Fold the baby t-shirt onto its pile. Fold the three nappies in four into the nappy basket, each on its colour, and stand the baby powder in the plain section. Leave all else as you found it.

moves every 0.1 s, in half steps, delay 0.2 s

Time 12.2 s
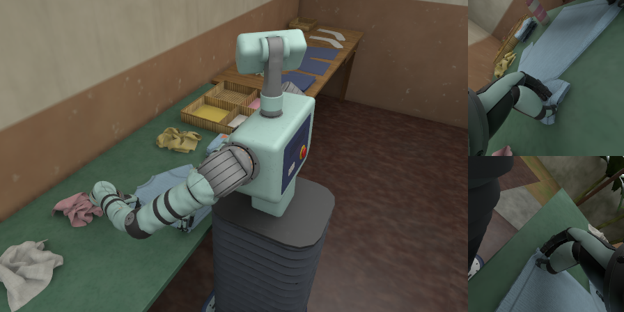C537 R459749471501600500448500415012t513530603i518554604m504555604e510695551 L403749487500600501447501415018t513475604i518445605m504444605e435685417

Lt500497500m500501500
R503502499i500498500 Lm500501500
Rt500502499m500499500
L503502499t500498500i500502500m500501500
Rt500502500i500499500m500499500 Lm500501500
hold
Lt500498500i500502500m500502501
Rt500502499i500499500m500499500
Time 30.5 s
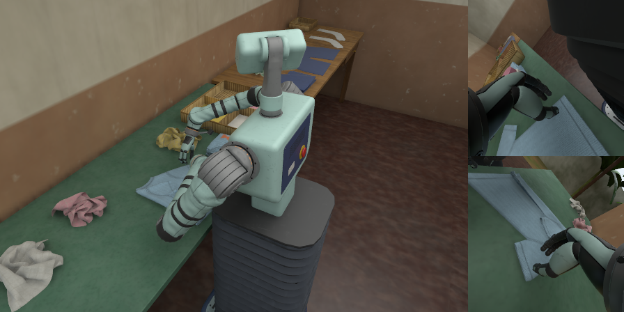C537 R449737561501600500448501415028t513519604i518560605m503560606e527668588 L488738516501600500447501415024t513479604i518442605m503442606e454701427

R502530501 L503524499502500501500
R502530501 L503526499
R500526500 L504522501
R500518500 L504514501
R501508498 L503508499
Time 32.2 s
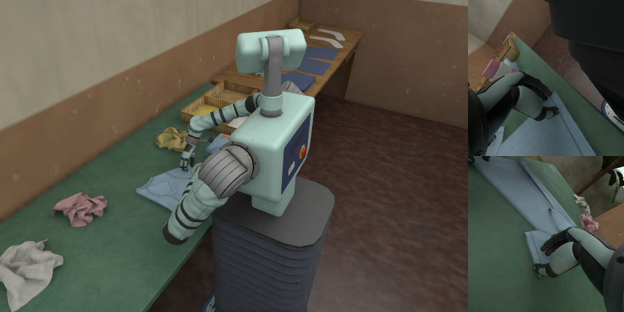C537 R449749562501600500448501415028t513519604i518560605m503560605e525675584 L489749517500600501447501415024t513479604i518442605m503442606e458704427

L499502497
Ri499500500
hold
Ri499501500
hold
Rt500502500i500498500m500498500 Lt500498501i500503500m500503500
Rt500504500i500496500m500495500 Lt500496500i500505500m500505500
Lt500495500i500505500m500505500
R503502499t500504500i500496500m500496500 Lt500494500i500505500m500506500
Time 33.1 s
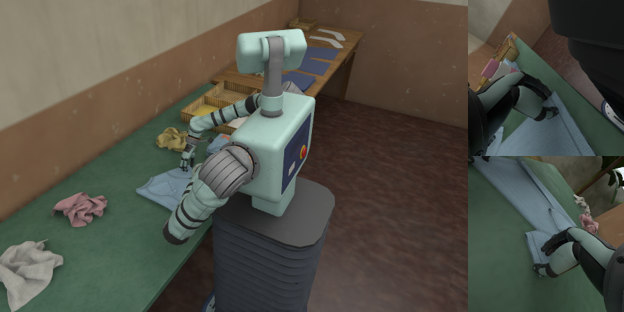C537 R449749561501600500448501415027t513519604i517559605m503559605e525675583 L489749517500600501447501415024t512479604i518442605m503443605e458704427

Rt500504500i501496500m500496500 Li500505500m500506500
Rm500496500 Lt500495500i500505500m500506500
Rt500503500i500496500m500496500 Lt500494500i500506500m500506500
Rt500503500i500496500m500496500 Lt500494500i500506500m500506500
Rt500504500m500496500 Lt501493500i500506500m500506500
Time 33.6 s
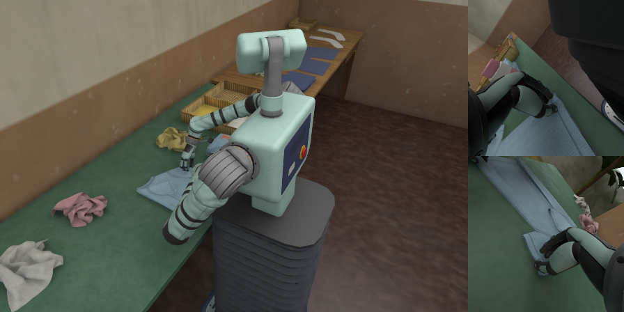C537 R449749561501600500448501415016t513525604i518554605m503553605e525675583 L489749517500600501447501415012t512475605i518450606m503451606e458704427

R502504501t500504500i500496500m500496500 L500502500t501493499i500506499m500506499
R502502501t500504500i500496500m500496500 Lt501492499i500507498m500506499
Rt500504500m500496500 Li500506498
Rt500504500i500496500m500496500 Lt501493498i499504499m500502499
Rt500504500i500496500m500496500 L501502498t501488496i499507498m501504498
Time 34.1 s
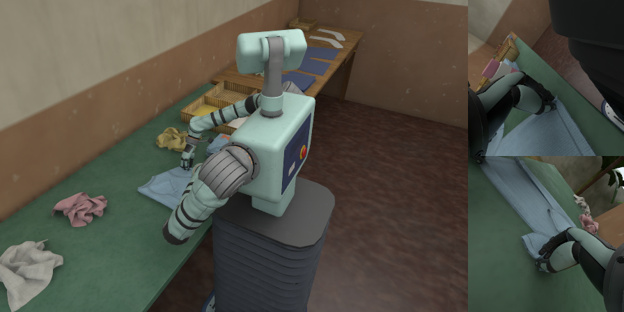C537 R449749561501600500448501415006t513529604i518549605m503547605e525675583 L489749517500600501447501415000t512470605i518457606m503458606e458704427

Rt500504500i500496500m500496500 Lt502485495i498509496m501505497
Rt500505500i500496500m500495500 Li499509497
Rt500506500i500495500m500495500
Ri500494499m500495500
Rt500504499m500499500
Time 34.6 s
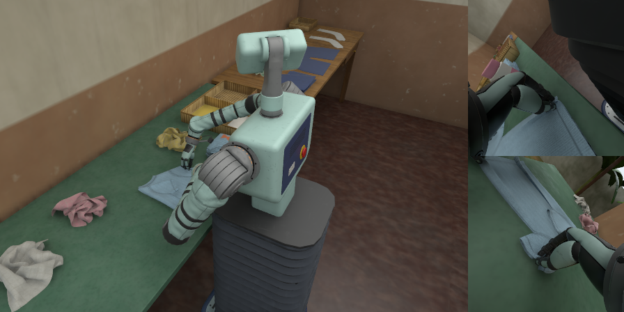C537 R449749561501600500448501415000t513532605i518545606m503543605e525675583 L489749517500600501447501415000t512469605i517457606m504459606e458704427

Rt500511497i499495498m501497499
Rt500516495i499492497m501496498
Rt501522492i498488495m501493497 L501500498t502480493i498512495m500507497
R502500497t503531486i498482491m501490495 L501498498t504471487i497518491m500510494
R501494496t504536483i497478489m501489494 L499496497t504467483i497521489m501511493
R499488494t504536482 L499492497503500499500t505467483
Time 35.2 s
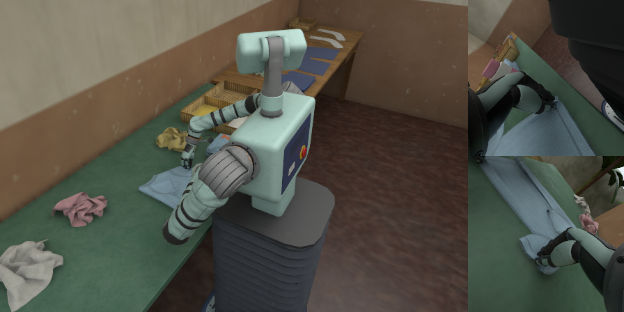C537 R449749561501600501448501415000t513532606i518543606m503541606e525675584 L489749517500600501447501415000t512469605i518458606m504459606e458704427

R499482494 L501488496
R500478493 L500486493504502498500
R500478493 L499488494
R500480493 L501488496504500498500
R501482496 L501488496
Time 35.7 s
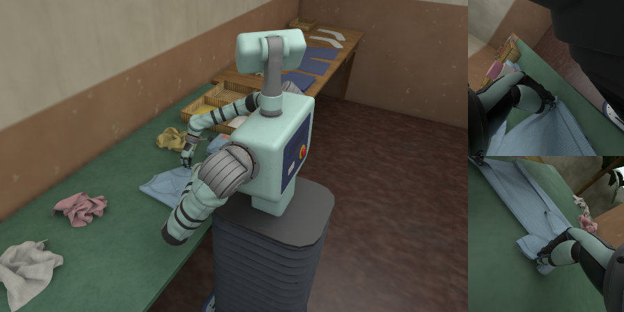C537 R449746561501600501448501415000t513533606i518543606m503540606e525673585 L489747517501600503447503415000t512467605i518458606m502460605e457703426

R501484496 L499492497501500498500
R499488497500502500500 L501494498
R499494497
hold
hold
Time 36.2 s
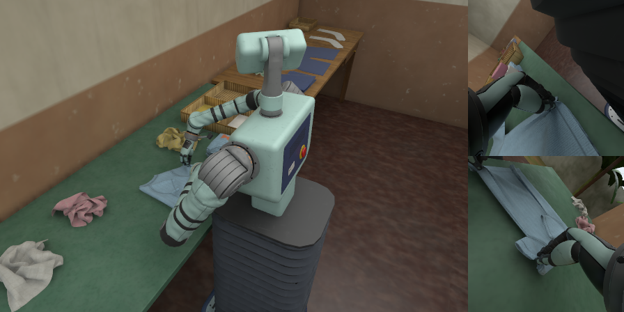C537 R448742560501600501447501415000t513533606i518543606m503540606e526671586 L489745516502600505447505416000t512467605i518458606m502460605e457703425

R498488492 L499494494503500499500
R494478484504500498500 L498492492504500498500
R490470476507498497500 L498490489505500496500
R487466469508498496500 L495490487505500496500
R485466468506500495500 L493490485508498496500
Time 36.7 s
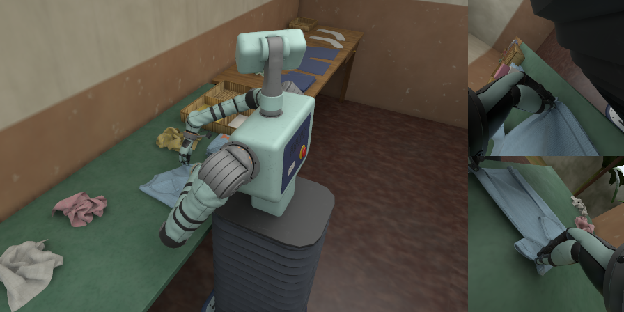C537 R447739558502600502447503415000t513533606i518543606m503540606e525670586 L488744516504600507447507416000t512467605i518458606m502460605e456703423

R484470467506500495500 L493490485508498496500
R482476463508500496500 L493492485505500496500
R481478460509500494500 L495490487505500496500
R479480459509500494500 L495492487505500496500
R477482460511500495500 L495494487505500496500
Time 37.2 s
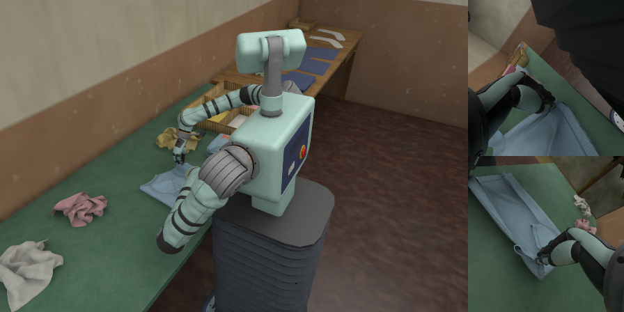C537 R443732549506599510448511415000t513533606i518543606m503540606e518665586 L487742512507599512448514416000t512467605i519458606m502460605e455703417

R474488460511500495500 L495496487505500496500
R474492460509500494500 L495498487507500497500
R477500460509500494500 L492500487507500497500
R478506461509500494500 L491500484505500496500
R475512461509500494500 L493502485505500496500
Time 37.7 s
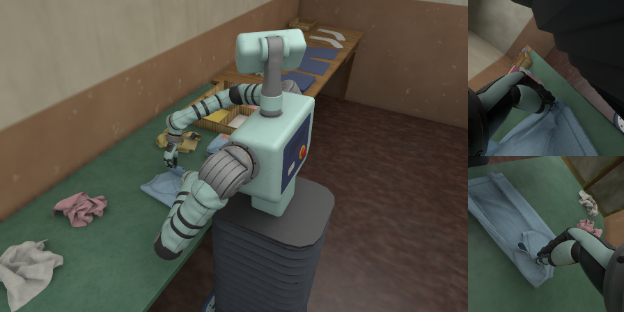C537 R436730539512597519449522417000t513533606i518543606m503540606e506662580 L485741509510598518448521417000t512467605i519458606m502460605e455702412

R475516461511500495500 L493504485505500496500
R480518462509500497500 L492504487505500496500
R482518466508500496500m501489494 L492504487506500499500m502510495
R483522469508500496500 L493506488507500497500
R484524470507500497500 L495508487505500496500
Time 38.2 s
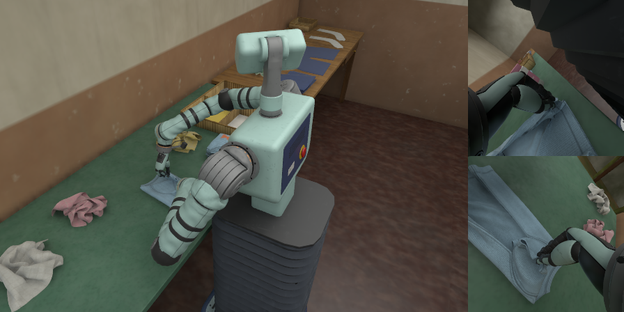C537 R430735529518595527451532419000t513533606i518543606m503540606e495663569 L482742506514596522449526418000t512467605i519458605m502460605e454701406

R485528473507500497500 L495510487505500496500m501510494
R488530475507500497500m500489493 L495510489505500496500
R491524482507500497500 L494508491504500498500
R495516487 L497506493503500499500
hold
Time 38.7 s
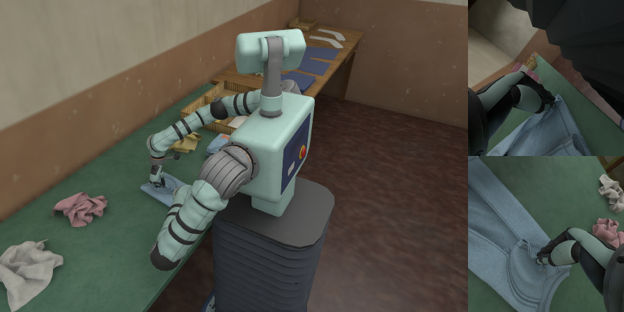C537 R426743522522592533452539421000t513533606i518543606m504540606e488666556 L480745503517595527450532420000t512467605i519458605m504460605e454700402

R501500498502500501500 L503498499
hold
hold
hold
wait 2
R503496502 L504498501
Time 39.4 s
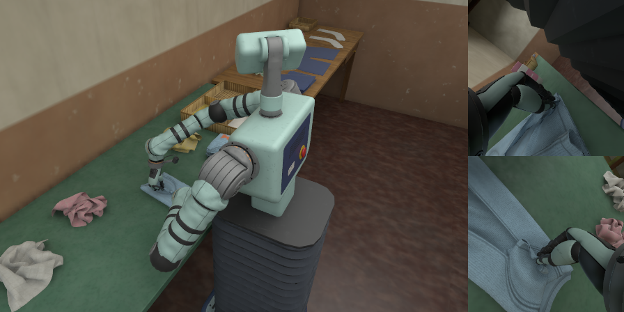C537 R425744521522591534452541422000t513533606i518543606m504540606e486668552 L480746502517594528450533420000t512467605i519458605m504460605e454700401

hold
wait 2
Rt503531485i497481490m501492494 Lt504472486i497518491m500508495
Rt501515494i499494497m500502498 Lt502486494i499504498m500499498
Rt500495498i499508499m500514501 Lt501503499i499493500m499490500
Rt500487499i499508499m501515501 Lt500509500i499488500m499488500
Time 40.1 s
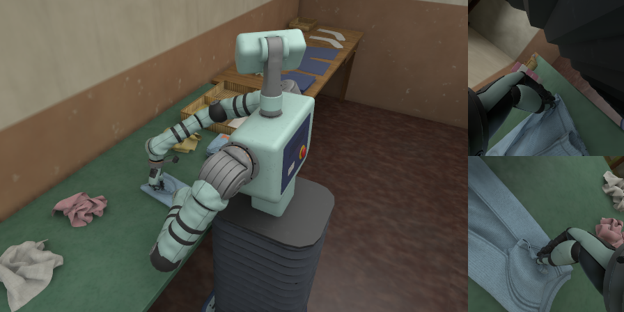C537 R425744521522591534452541422000t513534606i519544606m502539605e486668553 L480746502517594528450533420000t513467605i518458606m505460605e454700401

Rt500485499i499513499m501516500 Lt500511500i499487499m498487500
Rm501508500 Li500491499m499491500
Rt500496500i500506500m501503500 Lt500504500i500497500m499496500
Ri500501500 Lt500501500
Lm500501500
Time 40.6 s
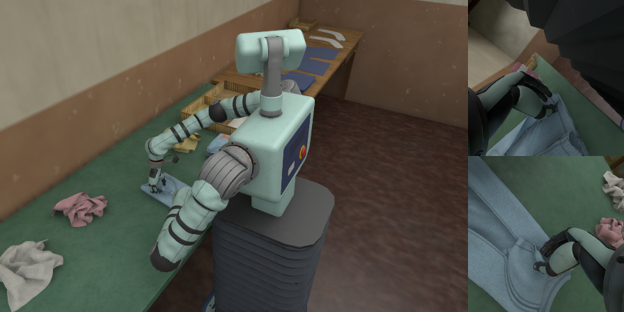C537 R425744521522591534452541422023t513521604i517557605m503557605e486668553 L480746502517594528450533420019t513476604i518445605m503445605e454700401

hold
R500498500496500502500 L502498501497500501500
R498498499491500506500 L502500501492500504500
R497500498486500510500 L501500498487500508500
R494502498479500513500e515512517 L501500496483502510500
R491502496475500515500e519516515 L499500494482500512500
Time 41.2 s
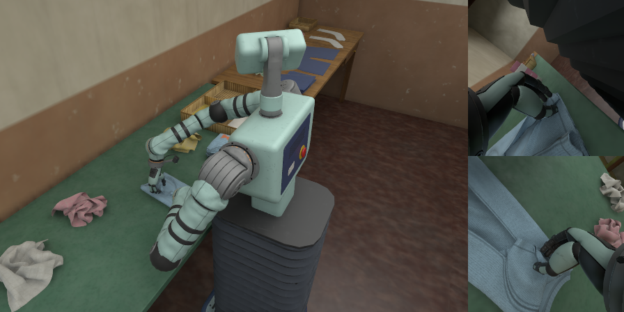C537 R424744520520593531452537421023t513521605i517557605m504557606e487668554 L480746502516595526450530419018t513476604i518445605m503445605e454700402

R488502492476500517500 L497500493481500514500
R485500487477500516500 L497498491481500514500
R480500479477500516500 L493498488480500511500
R478500473481500514500 L493498485484500509500
R475498469487500508500 L491498484491500506500
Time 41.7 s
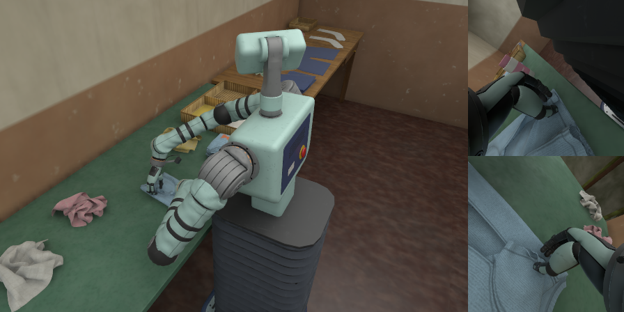C537 R420746518507599511448513415023t513521605i517557605m504557606e492673556 L479747500505599509447510416018t513476604i518445605m503445605e452699406

R477496470 L491498482495500504500e497496491
R482494473499500502500 L491496482e499496487
R485484483 L492486483m501500501
R491470492 L496472488
R495460497 L497462493
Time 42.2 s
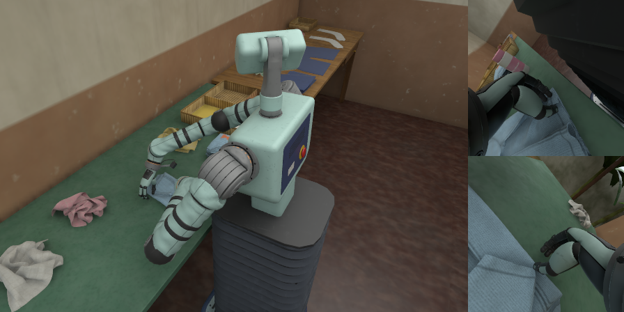C537 R414746510501600500448501415023t513521605i517557605m504557606e489676548 L476747495500600501447501415018t513476604i518445605m503445605e450698405

R497458501500502500500 L496458495
R502460504500504500500 L496460495500496500500m499500499
R505464506499506502500 L493464493500492500500
R509466508499508502500 L491466492500490500500
R511468515500508500500 L487468491500490500500
